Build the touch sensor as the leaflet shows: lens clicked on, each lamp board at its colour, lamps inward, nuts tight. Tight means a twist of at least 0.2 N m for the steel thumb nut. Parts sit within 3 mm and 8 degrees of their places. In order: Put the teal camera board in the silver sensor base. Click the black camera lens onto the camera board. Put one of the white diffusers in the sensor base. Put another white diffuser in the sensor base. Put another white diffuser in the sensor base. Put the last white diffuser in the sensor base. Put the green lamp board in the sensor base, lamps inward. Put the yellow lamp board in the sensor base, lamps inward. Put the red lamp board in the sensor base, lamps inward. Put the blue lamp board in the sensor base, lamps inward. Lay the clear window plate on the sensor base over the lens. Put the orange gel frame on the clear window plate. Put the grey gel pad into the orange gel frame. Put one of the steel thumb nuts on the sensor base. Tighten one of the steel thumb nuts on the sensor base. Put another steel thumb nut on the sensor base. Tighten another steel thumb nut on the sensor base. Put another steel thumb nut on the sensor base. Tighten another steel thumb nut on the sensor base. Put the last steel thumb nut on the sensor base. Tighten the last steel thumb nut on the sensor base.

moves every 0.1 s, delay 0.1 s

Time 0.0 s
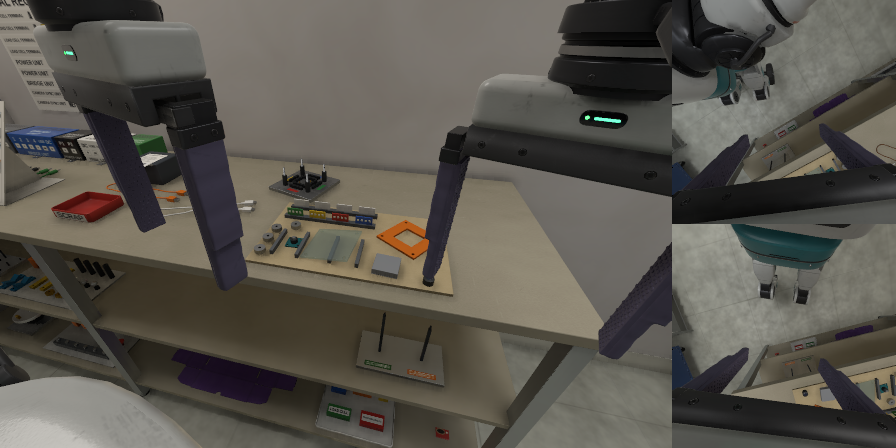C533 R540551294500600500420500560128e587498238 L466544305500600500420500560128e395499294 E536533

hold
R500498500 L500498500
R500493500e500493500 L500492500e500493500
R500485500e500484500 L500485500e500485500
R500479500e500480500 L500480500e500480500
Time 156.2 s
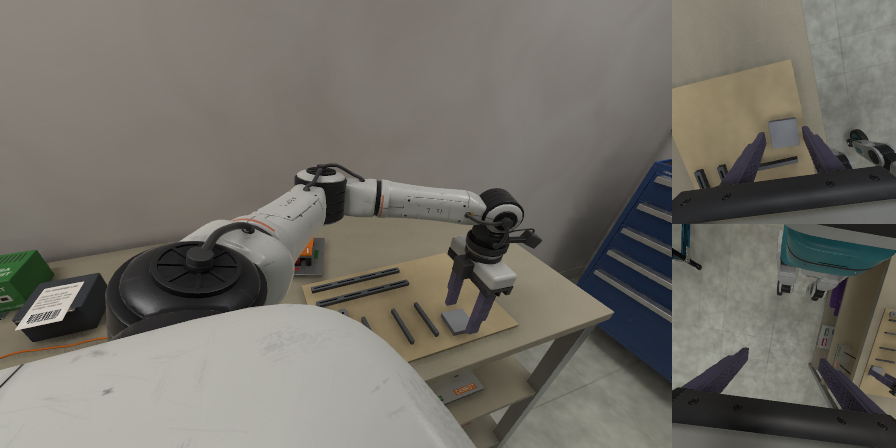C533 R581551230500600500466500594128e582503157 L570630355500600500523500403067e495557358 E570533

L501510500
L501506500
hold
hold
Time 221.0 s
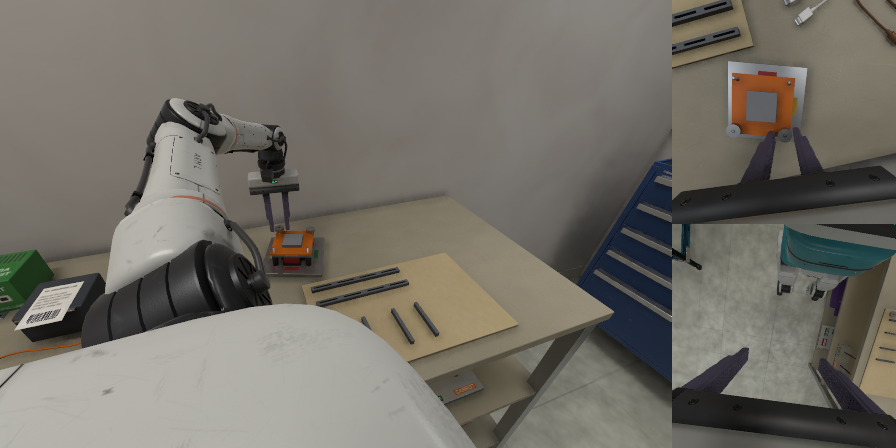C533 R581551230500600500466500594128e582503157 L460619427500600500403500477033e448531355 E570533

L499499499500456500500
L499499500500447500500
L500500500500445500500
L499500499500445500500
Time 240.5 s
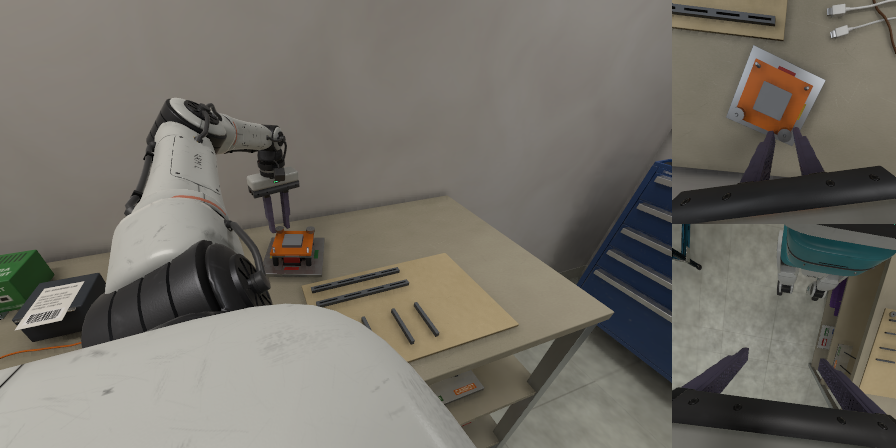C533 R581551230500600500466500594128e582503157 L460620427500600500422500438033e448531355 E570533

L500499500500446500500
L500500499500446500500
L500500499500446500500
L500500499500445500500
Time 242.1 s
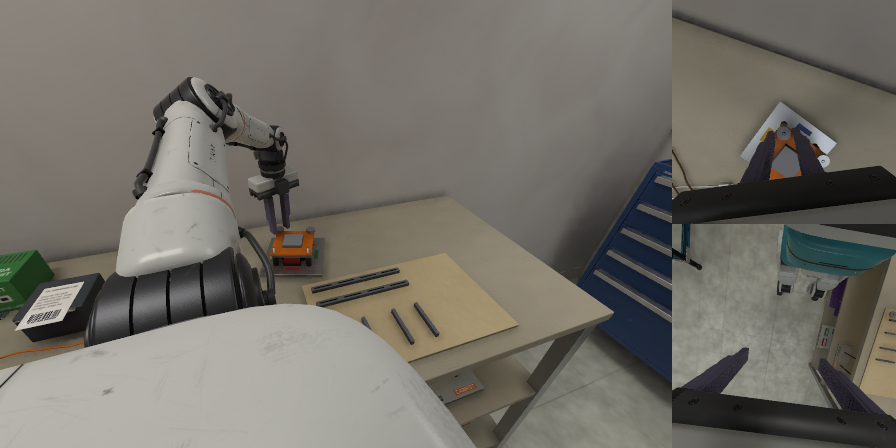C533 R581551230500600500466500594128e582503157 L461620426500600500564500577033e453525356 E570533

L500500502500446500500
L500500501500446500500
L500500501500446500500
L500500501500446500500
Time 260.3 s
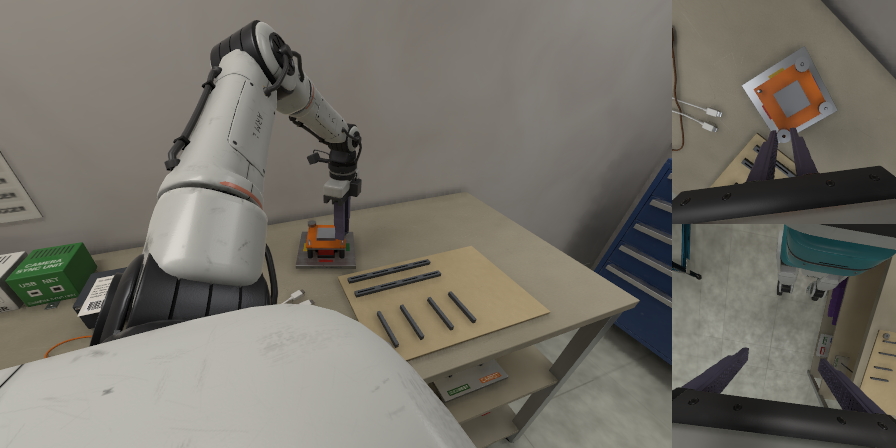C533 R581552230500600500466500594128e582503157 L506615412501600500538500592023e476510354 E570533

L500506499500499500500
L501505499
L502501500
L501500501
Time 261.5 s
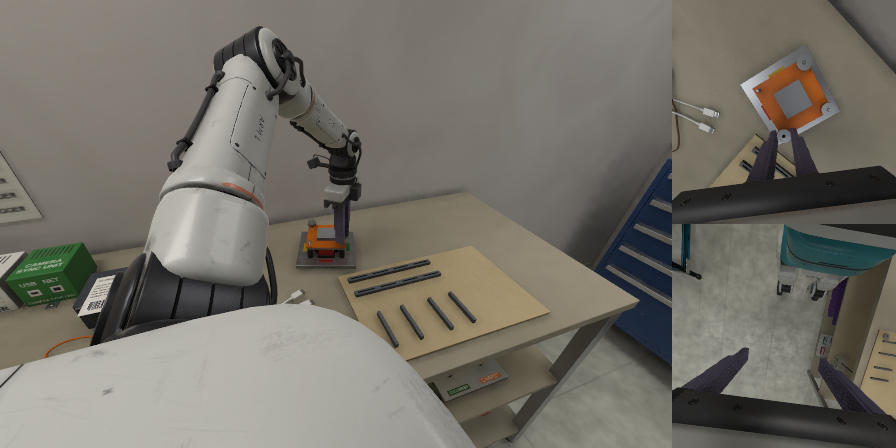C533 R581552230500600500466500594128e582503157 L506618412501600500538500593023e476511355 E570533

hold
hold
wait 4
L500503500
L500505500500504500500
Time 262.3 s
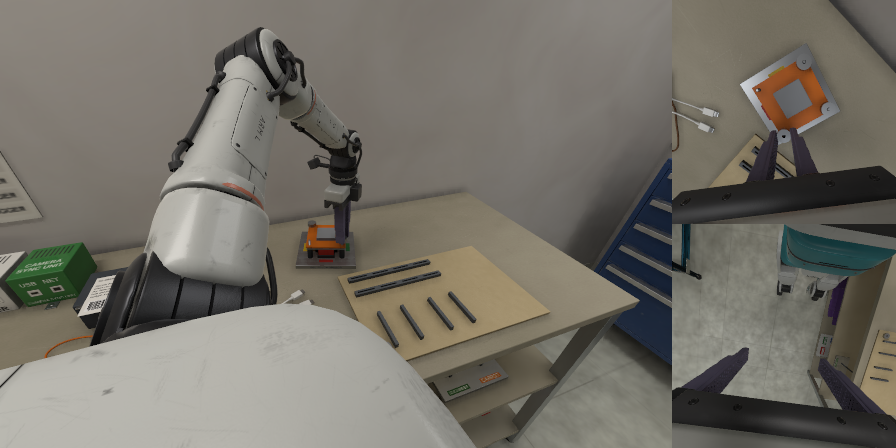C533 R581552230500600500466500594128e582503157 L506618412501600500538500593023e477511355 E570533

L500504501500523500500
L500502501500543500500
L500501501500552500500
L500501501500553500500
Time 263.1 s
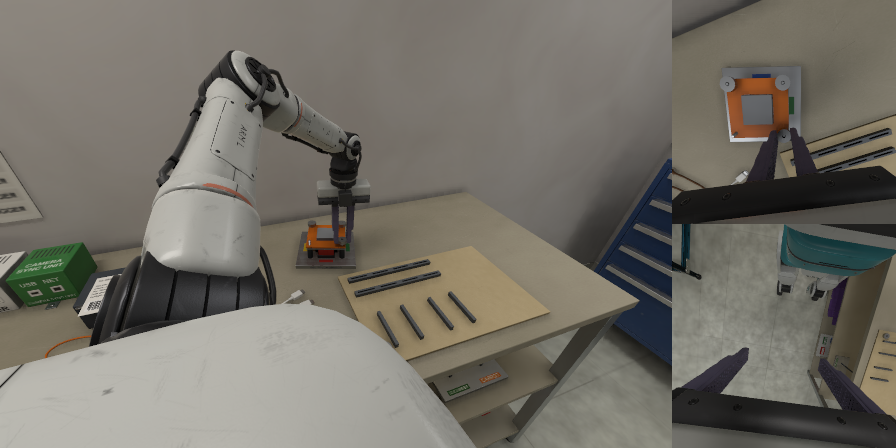C533 R581552230500600500466500594128e582503157 L506620412500600499600500501023e468518357 E570533

L500501501500553500500
L500501501500554499500
L500501501500554499500
L501501501500553500500
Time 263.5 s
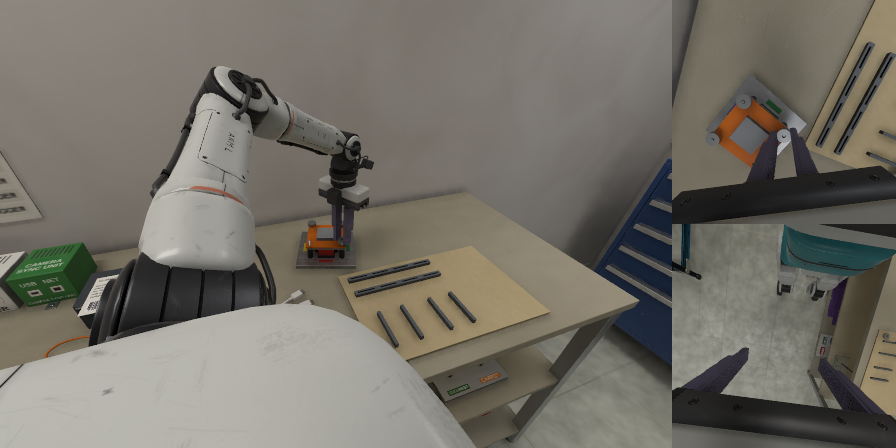C533 R581552230500600500466500594128e582503157 L506620412500600500569500427023e464522358 E570533

L501500501500553500500
L501500501500553499500
L501500501500554499500
L501501501500554500500
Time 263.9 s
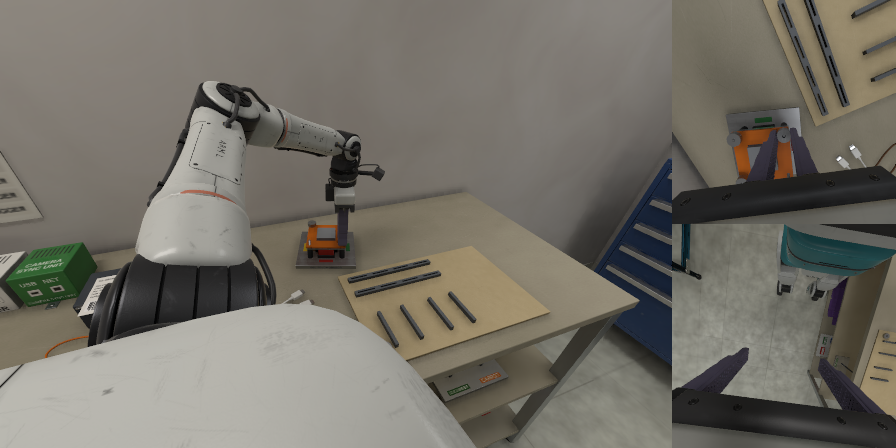C533 R581552230500600500466500594128e582503157 L506620412499600500494500400023e460527358 E570533

L501501500500553500500
L501500500500553500500
L501500500500554500500
L501500500499554500500
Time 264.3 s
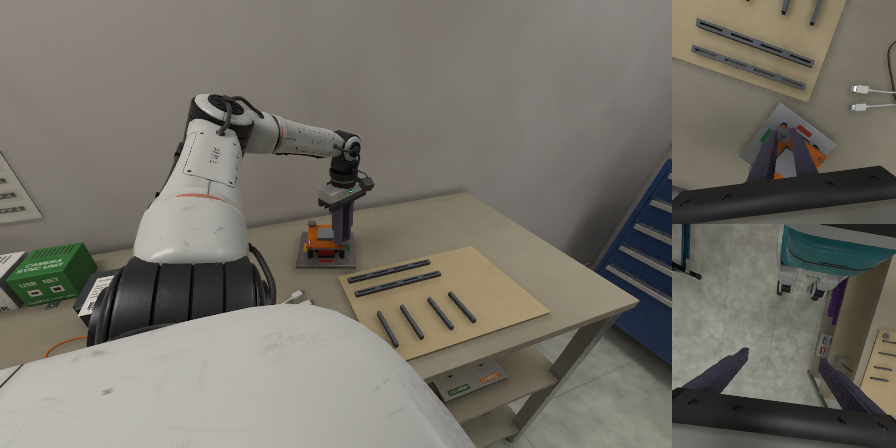C533 R581552230500600500466500594128e582503157 L506620412499600500422500437023e458530359 E570533

L500500500499554500500
L500500500500550500515
L500500500500531500510
hold
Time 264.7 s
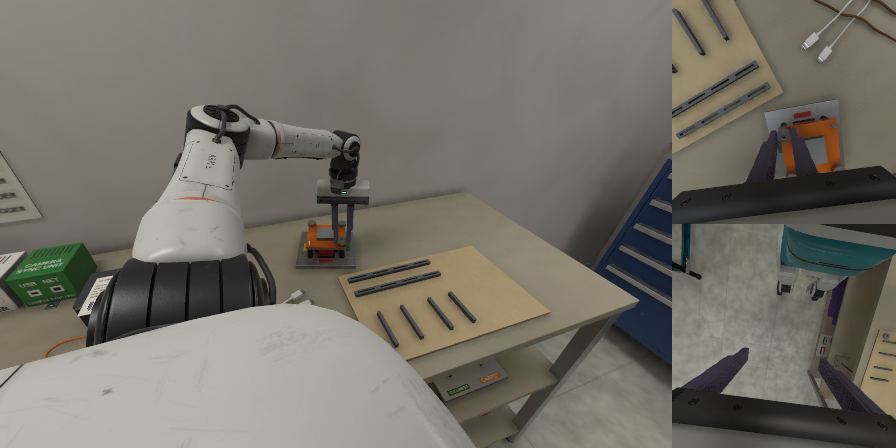C533 R581552230500600500466500594128e582503157 L506620412500600500401500512023e456534359 E570533

L500501500500501500500
L500501499500496500500
L500501499500476500500
L501500500500456500500
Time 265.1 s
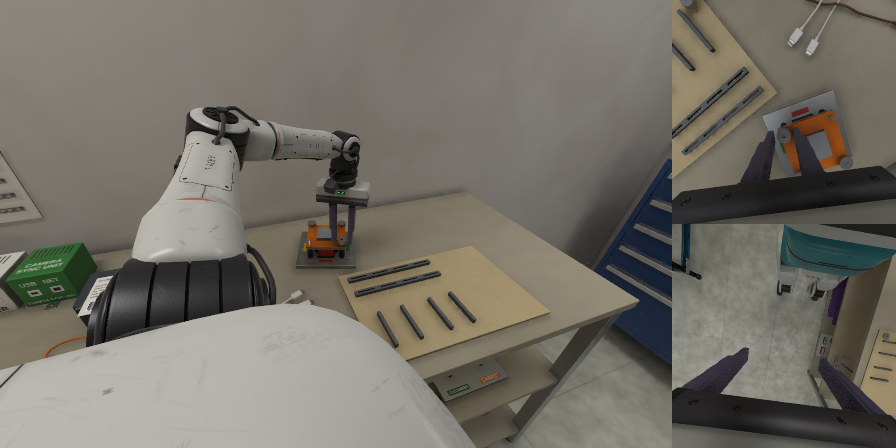C533 R581552230500600500466500594128e582503157 L506620412500600500402500519033e456534359 E570533

L500500500500447500500e505490500
L500500500500446500500
L500500500500446500500
L500500500500445500500
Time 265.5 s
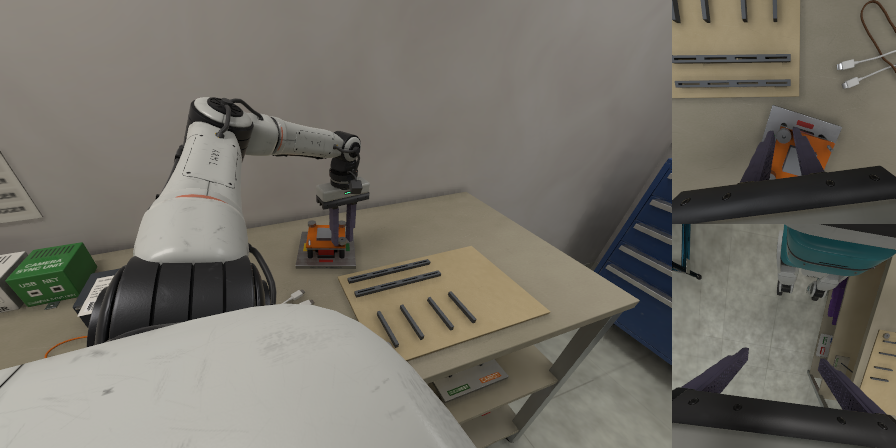C533 R581552230500600500466500594128e582503157 L506620412499600500415499448033e458531359 E570533

L500499501501445500500
L500500500500446500500
L500500500500446499500
L500500500500446500500
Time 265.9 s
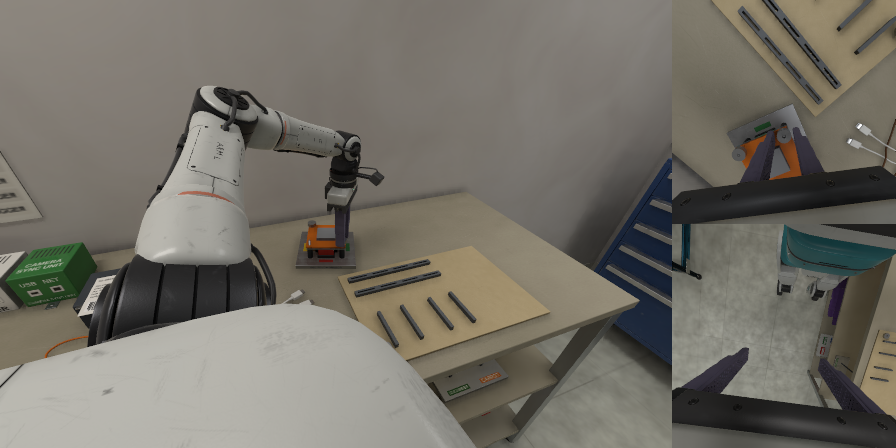C533 R581552230500600500466500594128e582503157 L506620412499600500482499402033e460527358 E570533

L500500500500446500500
L500500501501446500500
L500500500500446500500
L501500500500446500500
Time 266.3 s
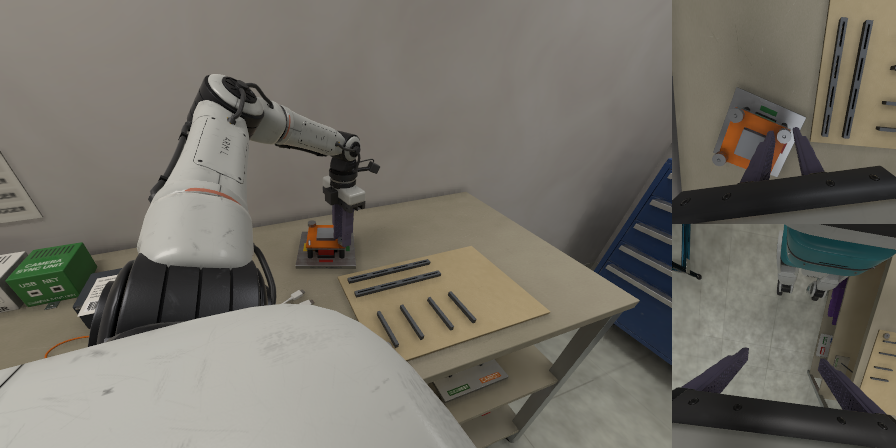C533 R581552230500600500466500594128e582503157 L506620412500600500561500421033e463524358 E570533

L500500500500446500500e512488498
L500499500500446500500
L500499500500445500500
L500500500500445500500
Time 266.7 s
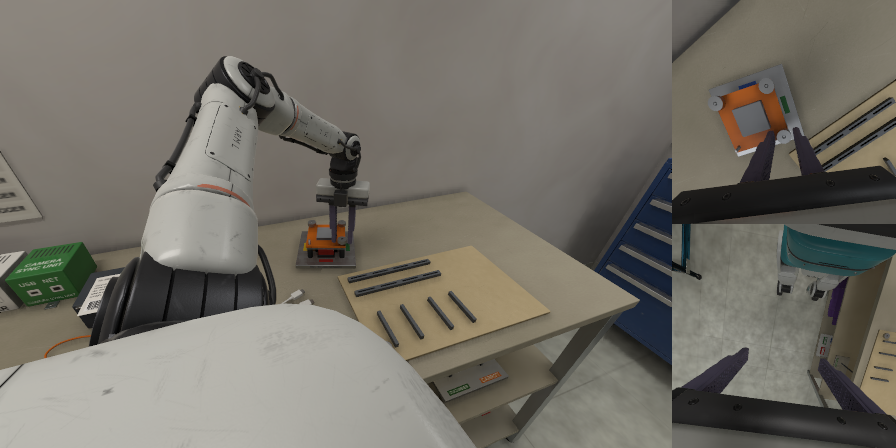C533 R581551230500600500466500594128e582503157 L506620412500600500600500492033e468518357 E570533

L500501500500446500500
L500500500500446500500
L500500500500446500500
L500500500500446500500
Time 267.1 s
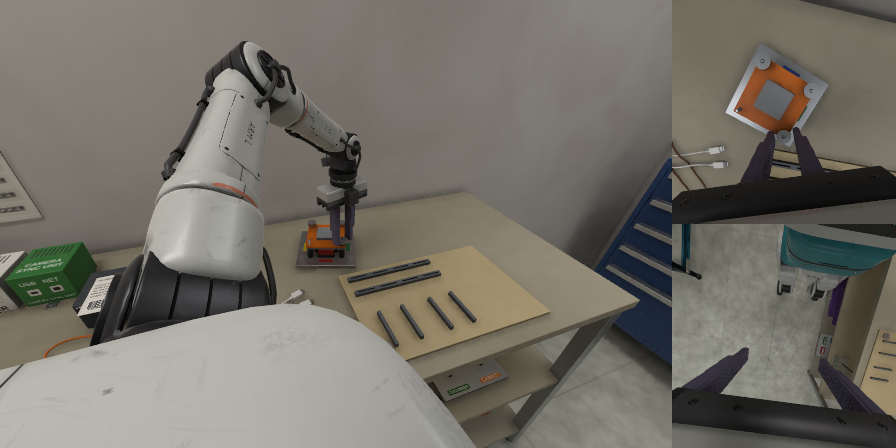C533 R581551230500600500466500594128e582503157 L506620412501600500572500570033e473514356 E570533

L500500500500446500500
L500500500500446500500
L500500500499446500500
L500500500499450500467
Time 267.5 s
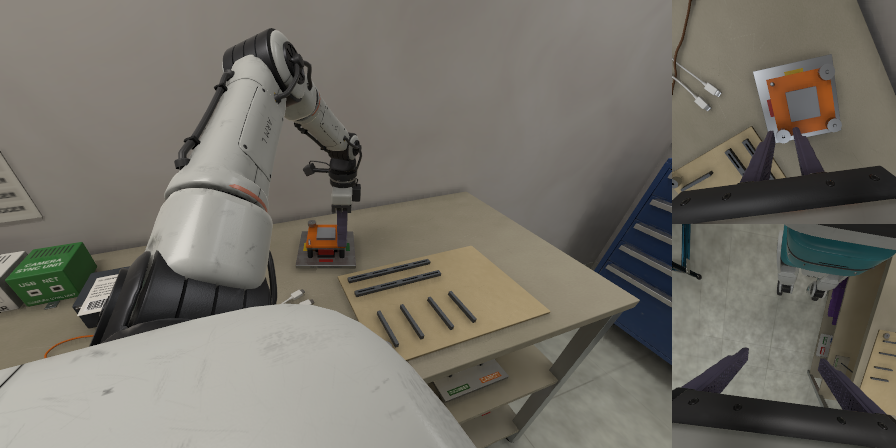C533 R581551230500600500466500594128e582503157 L506620412501600501496499600033e480511355 E570533

L500500500500470500500
hold
L500499500500499500500
hold
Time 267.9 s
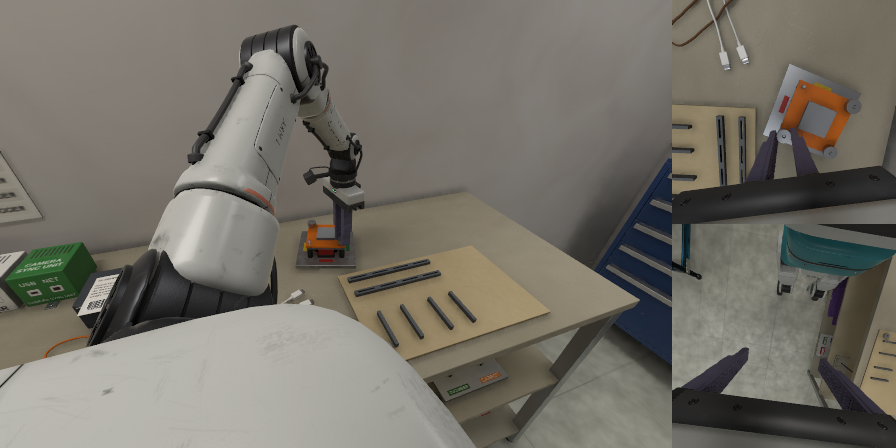C533 R581551230500600500466500594128e582503157 L506620412500600500451500587024e484510354 E570533

hold
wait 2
L500499501500524500500
L500499501500547500500
L501499501500554500500
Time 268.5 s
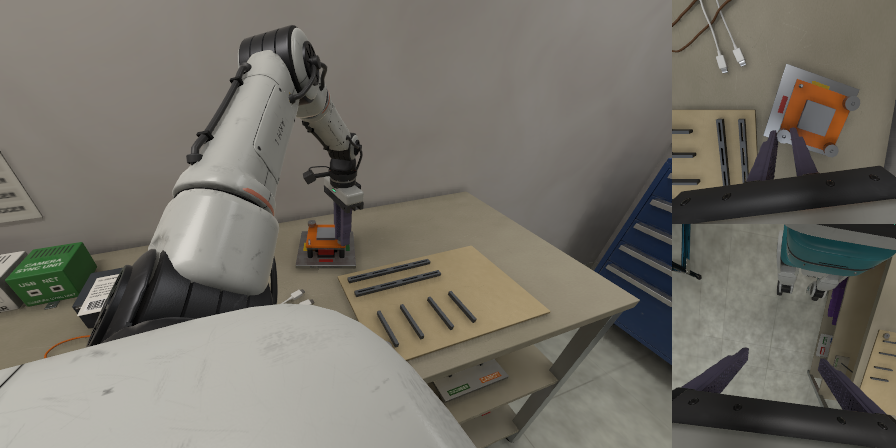C533 R581551230500600500466500594128e582503157 L506620412500600500464500593023e483510354 E570533

L501499501500554500500
L500499501500555500500
L500499501500555500500
L500499501500555500500
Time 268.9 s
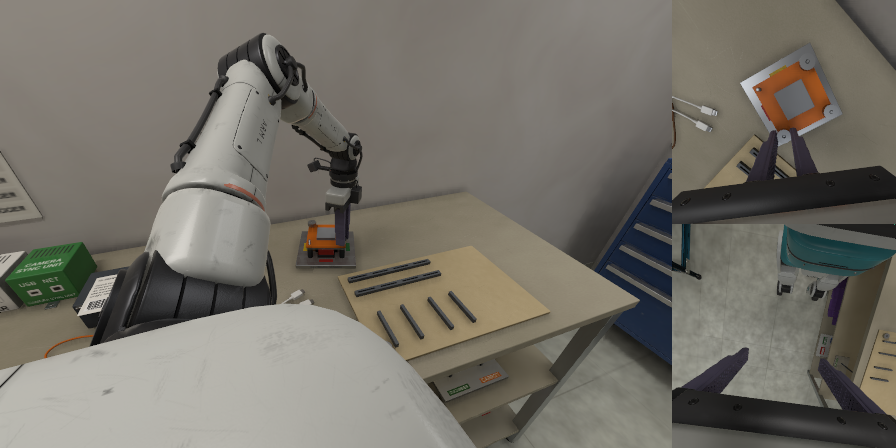C533 R581551230500600500466500594128e582503157 L506620412500600500545500590023e476513356 E570533

L500499501500555499500
L500499501500554499500
L500499501500554500500
L500499501500555500500
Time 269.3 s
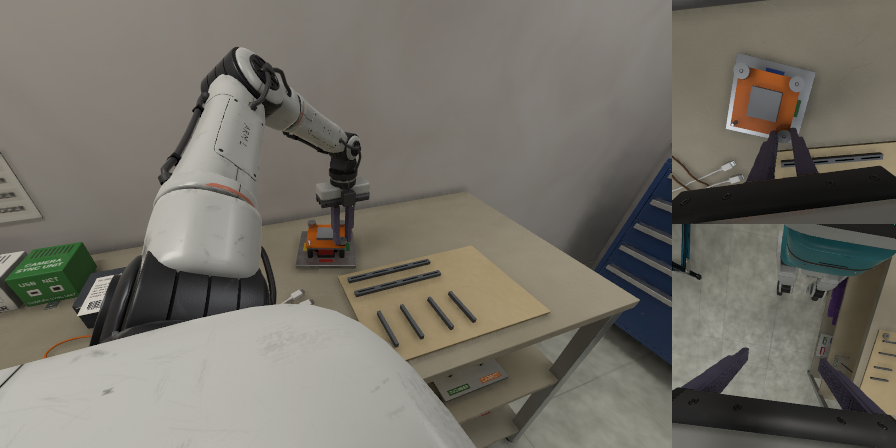C533 R581551230500600500466500594128e582503157 L506620412500600499596500527023e469517357 E570533

L500499500500555499500
L500499500500554499500
L500499500500554500500
L500499500500554500500
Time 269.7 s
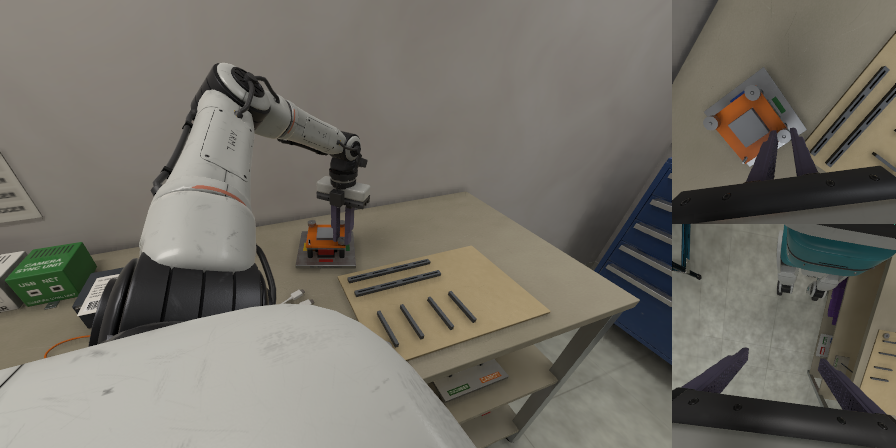C533 R581551230500600500466500594128e582503157 L506620412500600500584500446023e465521358 E570533

L500498500500554499500
L500499500500554499500
L500499500500555500500
L500499500500555500500
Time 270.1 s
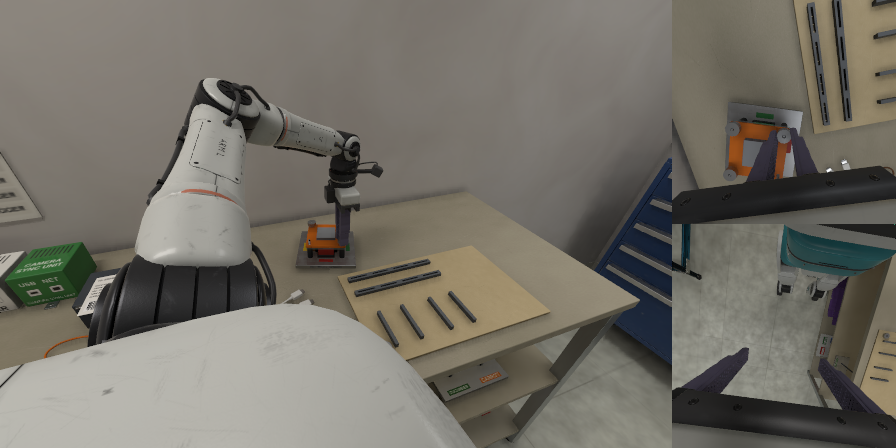C533 R581551230500600500466500594128e582503157 L506620412500600500517500401023e461526358 E570533

L500498500500554500500
L500498500500554500500
L500498500500554500500
L500498500500554500500
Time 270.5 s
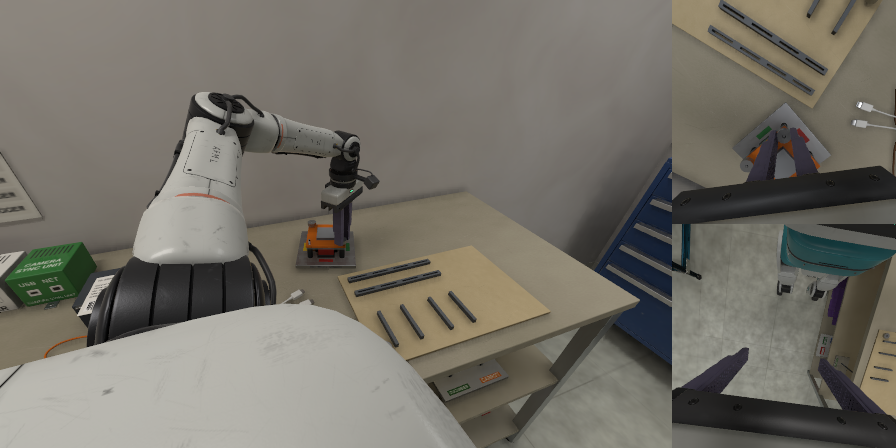C533 R581551230500600500466500594128e582503157 L506620412500600500438500422023e458530358 E570533

L499498500500555500500
L500498500500555500500
L500499500500550500515
L500499500500531500510
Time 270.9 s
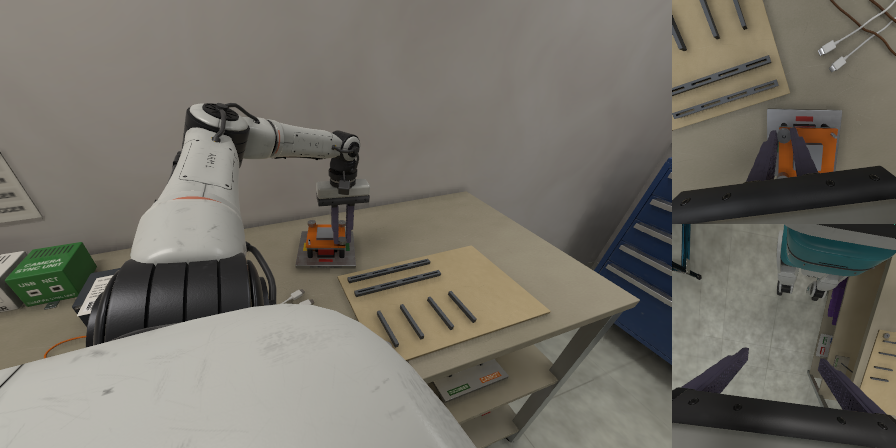C533 R581551230500600500466500594128e582503157 L506620412500600500400500494023e456533358 E570533

L500498501500511500500
hold
L500497501500496500500
L500499499500476500500e502494500
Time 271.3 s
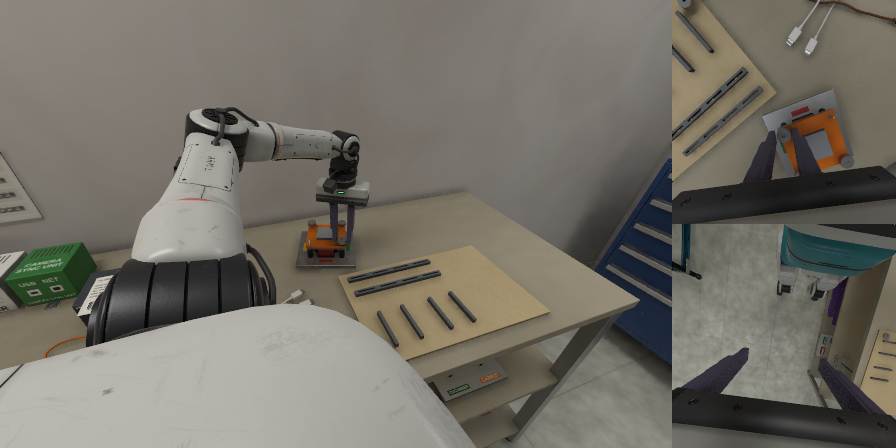C533 R581551230500600500466500594128e582503157 L506620412500600500403500522034e456534359 E570533

L500501499500455500500
L500500500500447500500
L500500499500446500500
L500500500500446500500
